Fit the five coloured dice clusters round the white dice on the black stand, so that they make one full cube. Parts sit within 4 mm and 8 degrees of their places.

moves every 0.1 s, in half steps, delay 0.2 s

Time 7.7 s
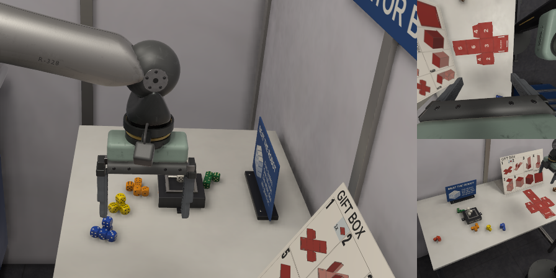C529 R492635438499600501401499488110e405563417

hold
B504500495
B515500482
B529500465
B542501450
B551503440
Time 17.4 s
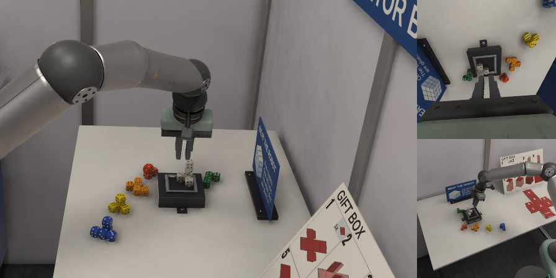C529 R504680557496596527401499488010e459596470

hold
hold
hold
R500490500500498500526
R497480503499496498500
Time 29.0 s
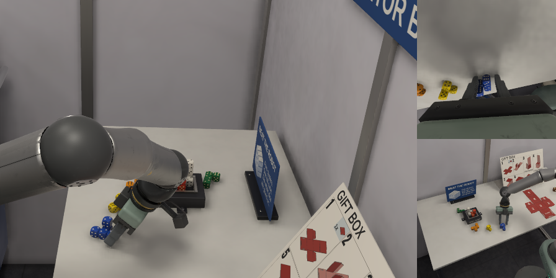C529 R470707513451586514473500404037e467609435

hold
hold
hold
R500500500500500500493
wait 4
R500490500501500497500
R503480503500500496500
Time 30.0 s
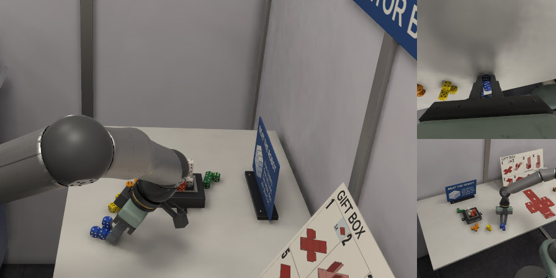C529 R470707513451586513473499404018e467609435

R509474511501498488500
R518470520502496481500
R523470527503496472500
R528474533502496466500
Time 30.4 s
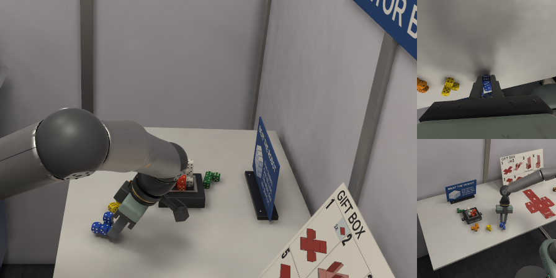C529 R472704514455588514474501403018e465606436

R531474534501494464500
R533472533501494464500
R530472532501494464500
R531474534501494464500
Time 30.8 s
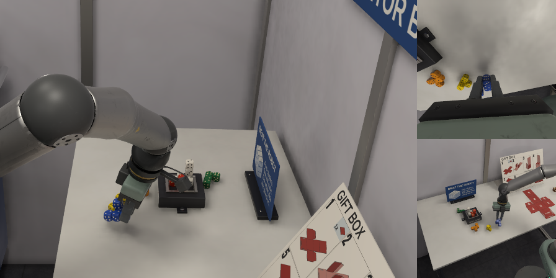C529 R477697521476596513479508403018e459596442

R531474534499494465500
R531474534499494463500
R531476534499494463500
R531476534499494463500e467474544
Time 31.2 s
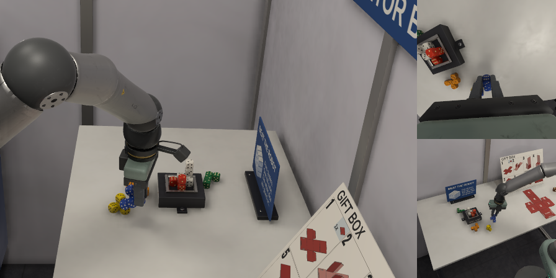C529 R484691529502599513486513402018e451587451

R533474533497494464500e467476544
R530472532497494464500
R531474534497494464500
R530474532497494464500
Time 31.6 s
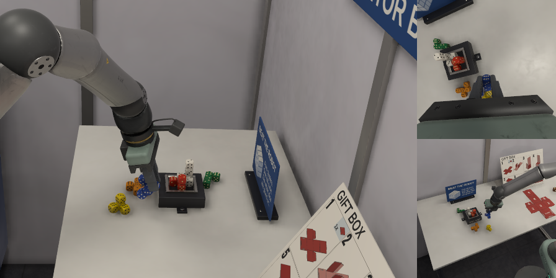C529 R491686536529595512495514401018e444580461

R531474534497494464500
R530474532494496463500
R530478532494496463500
R529482535494496463500
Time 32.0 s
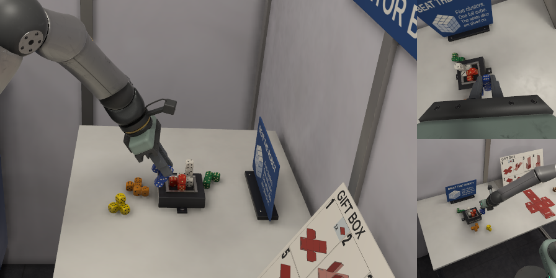C529 R498680544556582511504511401018e437577474

R531490534495496465500e516522539
R530496532493496466500e523528540
R527498530494498468500
R521502526496498471500
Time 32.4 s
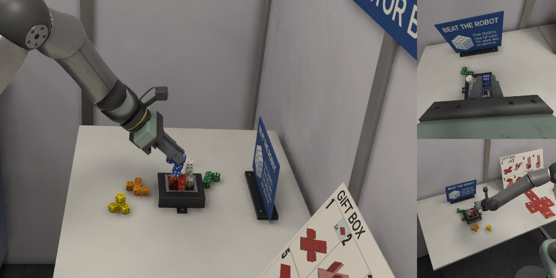C529 R504677551573567510509505401018e438580480

R514508516496498482500
R505508506
R500504500499500498500
R500504500
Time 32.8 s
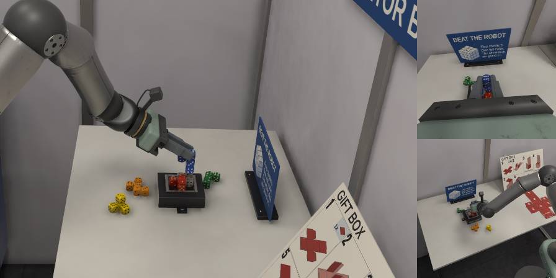C529 R509678557585551509511499401018e442586489

hold
R500500500
hold
hold
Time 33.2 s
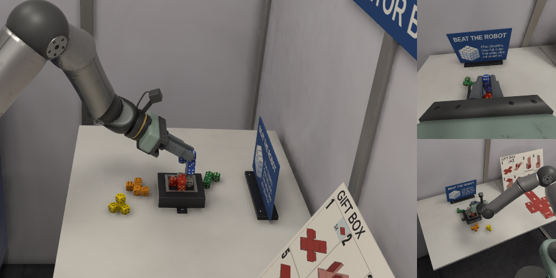C529 R509678557586551509511499401018e442586489

R502504499
R503510497501500502500
R504520498
R500526500
R499524503
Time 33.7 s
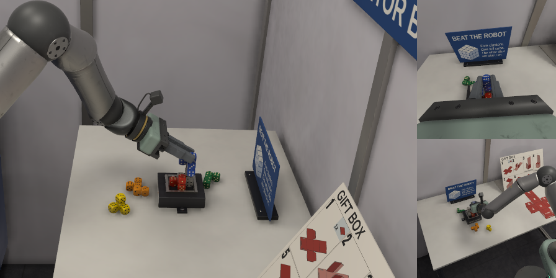C529 R509680556585552509511499401018e442587489

R499518503
R500514500
R500512500
R500516500
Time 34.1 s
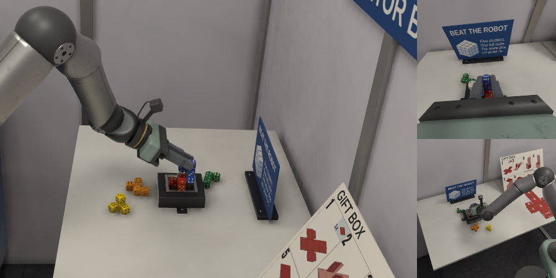C529 R509685557585552509511499401018e445590491

R500518500
R499516498
R499510498e510508498
R500508500
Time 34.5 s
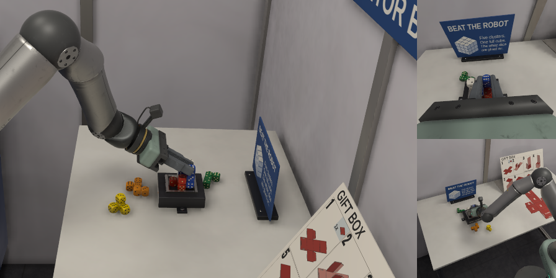C529 R509689557585552509511499401018e446592493

R500506500
R498504501
hold
hold
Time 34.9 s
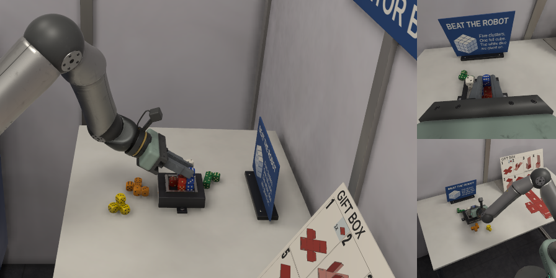C529 R509690557585552509511499401018e447593492

R500500500500500500515
R500500500500500500511
hold
hold
hold
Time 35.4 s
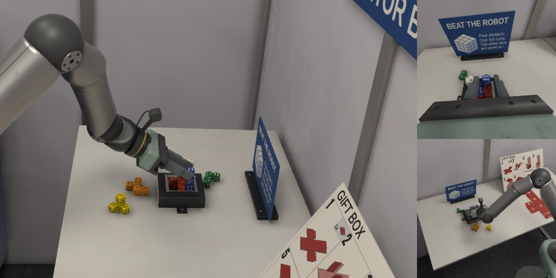C529 R509690557585552509511499401029e447593493

hold
R495490498
R486478498
R474472496499504503500
R467472495501510506500
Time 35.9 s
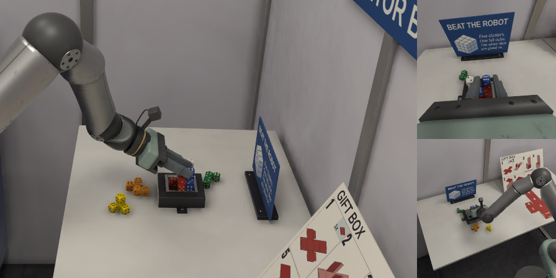C529 R508688556585552509511499401029e446591492

R459486492502520508500
R456502490501528511500
R454512490501532511500
R452512487500534509527
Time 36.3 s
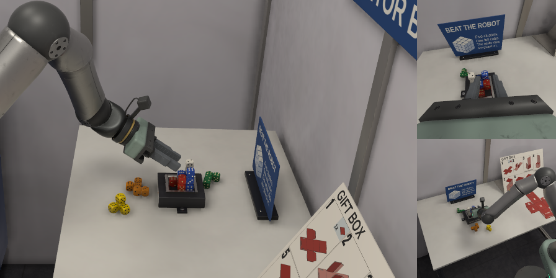C529 R499684555582557498497500400029e441588493

R450512488499534507500e501516526
R451512489500534504500
R452512487499536503500
R451510489498536501500
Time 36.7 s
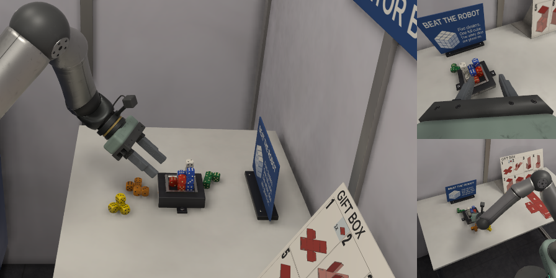C529 R488687552576561477472499404056e441591499

R451512489496534500500
R452512487495534498500
R452512487496534495500
R452512487494534492500e497532537
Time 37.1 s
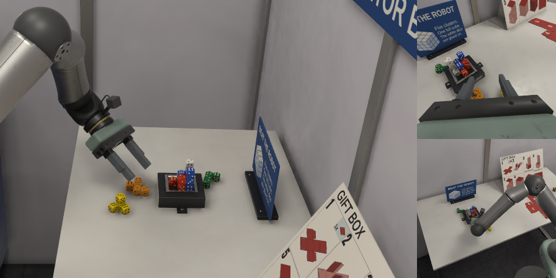C529 R477689550567560456447497415056e439596507

R453512489493532490500e497534537
R456512490493530490500e496530535
R466514489495522494500
R482518489496514495500
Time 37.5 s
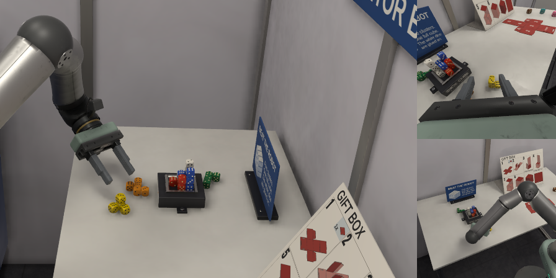C529 R468692548559554441430498429056e438601513

R494512492
R501508497
R502502499500502500500
hold
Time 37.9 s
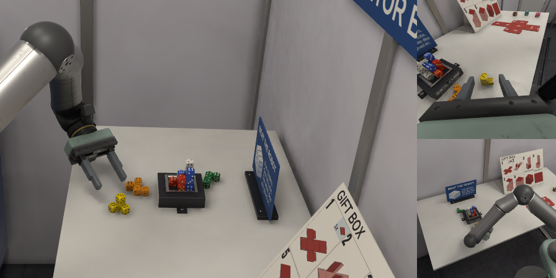C529 R464695546555551434424499435056e438605517

R500500500
hold
R502502499
R506512493
R511524486500502500500
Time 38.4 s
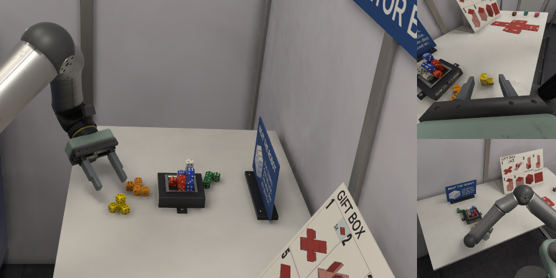C529 R465695546555551433423499436056e438605518

R516536482
R517542479
R514536483
R510528489
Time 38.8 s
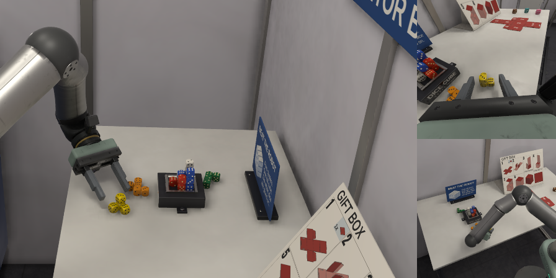C529 R468702542554551433423499437056e441609518

R506518493
R503508497
R502502499
hold
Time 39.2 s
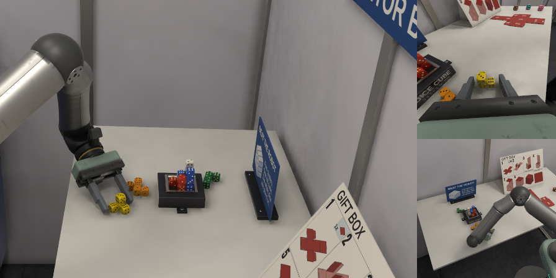C529 R469707540554551433423499437056e442611519

R500500500500500500474
hold
hold
hold
hold
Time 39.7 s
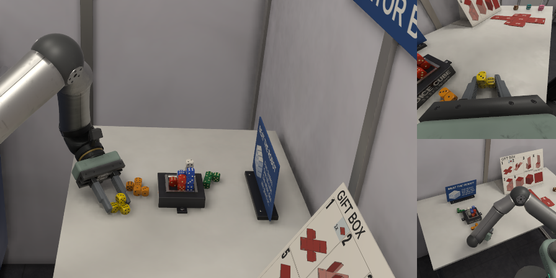C529 R469707540554551433423499437037e442611518

R500500500500500500492
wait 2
R500490500
R500482500502500504500e504486485
R498478501508500512500e509476472
R496480502511498519500e509468463
R496484500514496526500
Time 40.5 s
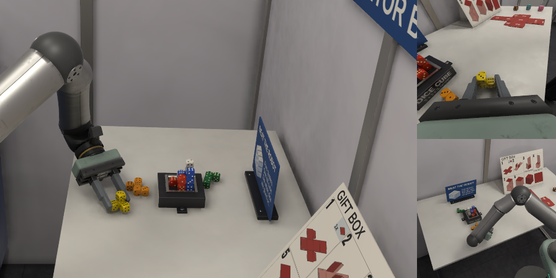C529 R469705540554552433423498437037e442609517

R496492500519496531500
R496494502519496533500
R495494503519496533500
R494494501521496532500
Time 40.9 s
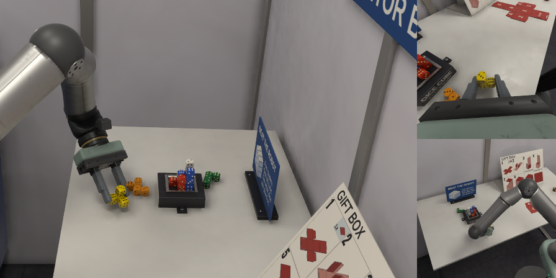C529 R469701540544568441425491434037e445602507

R494494501520494530500e523482441
R495496503520494530500
R496498502521494532500
R495498503523492531500
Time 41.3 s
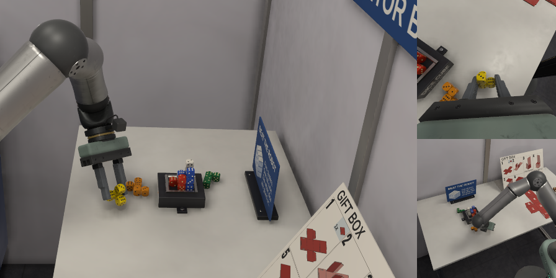C529 R467700541527585455431484429037e449596495

R495498503522492529500
R494498501522494529500
R494498501522494529500
R495500503524492529500
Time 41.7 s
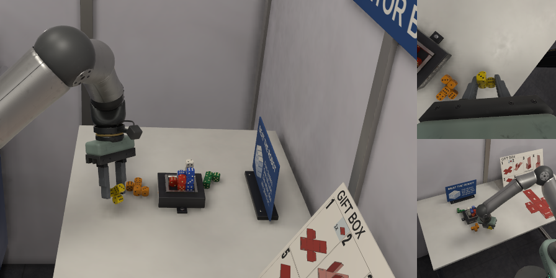C529 R466699541506596473441481422037e455595479

R495502503524492529500e536526439
R495502503524492529500
R495502503526492528500
R495502503525494526500
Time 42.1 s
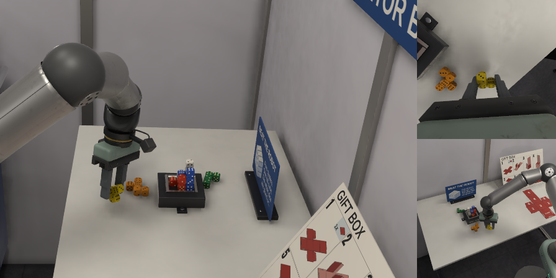C529 R465699541485598490449484415037e463600467

R495504503525494526500
R495504503527492525500
R496506502527492525500
R496512502523496520500
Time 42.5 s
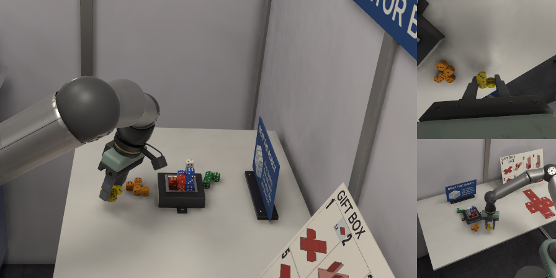C529 R464700542466594508457492410037e470609454

R496518502515498513500
R497520499507498506500
R499518498
R500510500
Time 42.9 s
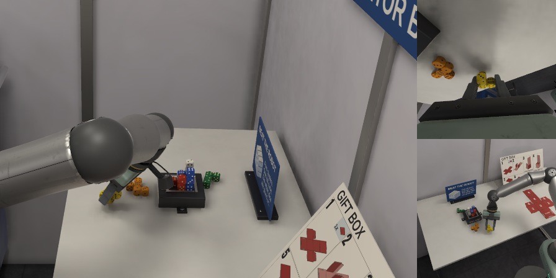C529 R464702542454586520460500408037e474618448

hold
R500502500
hold
hold
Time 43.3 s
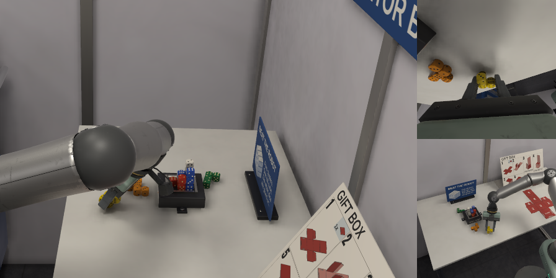C529 R464704542453586520461500408037e474619448

R500502500498500501515
hold
R500500500500500500500
hold
R500500500
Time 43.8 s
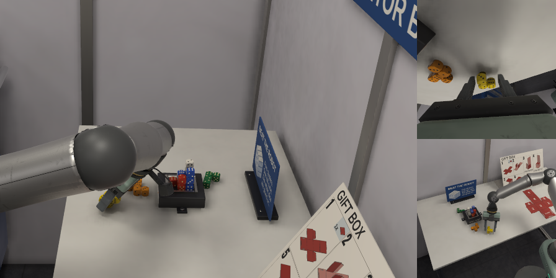C529 R464705542453586520461500408052e475619448

hold
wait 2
R505490497e501502493
R511478495
R518464492
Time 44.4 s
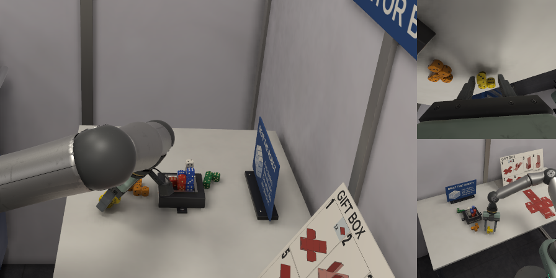C529 R464704542453586520461500408052e475620448

R522454490498500496500
R515462493495500489500
R502478499492500482500
R491490504489500476500
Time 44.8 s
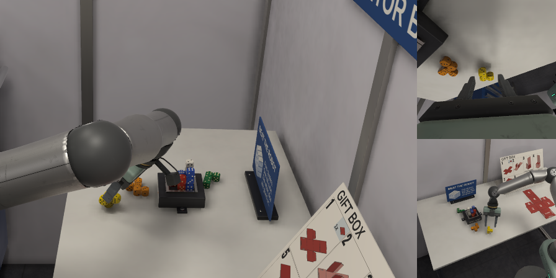C529 R468696540455587519460500408052e473616446

R487496506487500471504
R485500507486500469500
R484500508488500468500
R484500508487500471500
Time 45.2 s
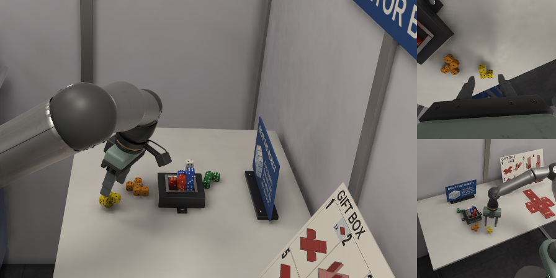C529 R465694541476597510460499408056e464601454

R485500507487500473500e462460546
R489506505490500478500e474476534
R494510501494500487500e485486525
R496510502497500495500e493494514
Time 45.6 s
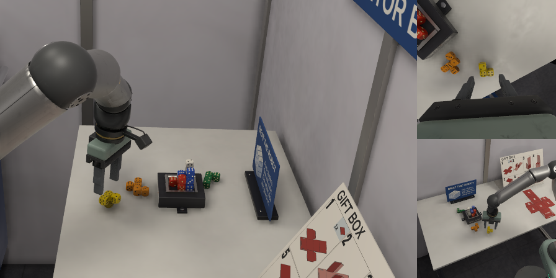C529 R462694543494600502460499408056e458593462

R498508501
hold
hold
hold
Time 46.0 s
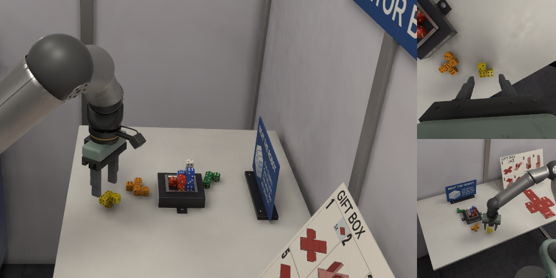C529 R461696543498600500460499408056e456592466

R500514500
R500528500
R500532500
R502528499
R502520499
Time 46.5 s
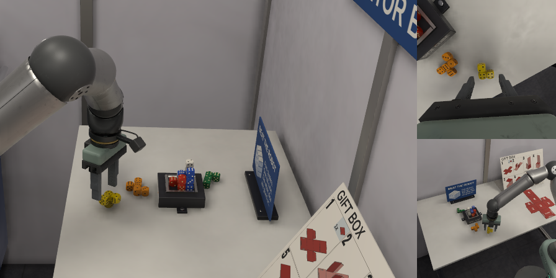C529 R461699543498600500460499408056e457593467

R499510498
hold
hold
R500500500500498500474
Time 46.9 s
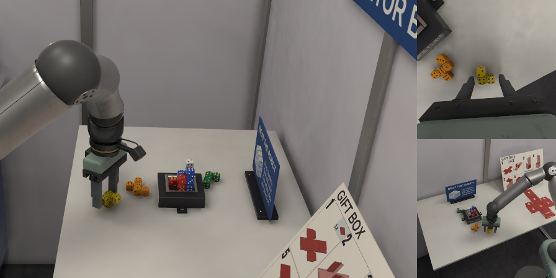C529 R461704542498600500460499408056e458595468

hold
hold
hold
R500500500500502500493
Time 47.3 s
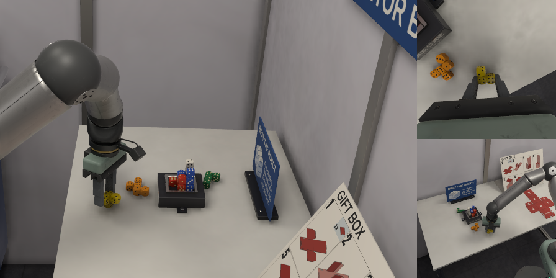C529 R461704542498600500461499408037e458595468

hold
hold
R501492502500498500500
R506482504
R523470511500492500500
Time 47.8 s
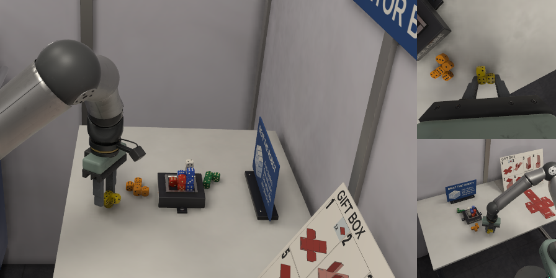C529 R461704542498600500460499408037e458595468

R540464521500482500500
R559462532500476500500e522526501
R571464540500472500500e528536509
R577466544500470500500e526538519
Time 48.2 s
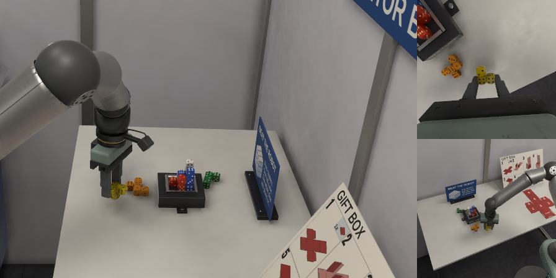C529 R466698545498600500467499406037e459595467

R576464542499468498500e522536525
R576464542501468497500
R576466542502470499500
R565476536500474500500
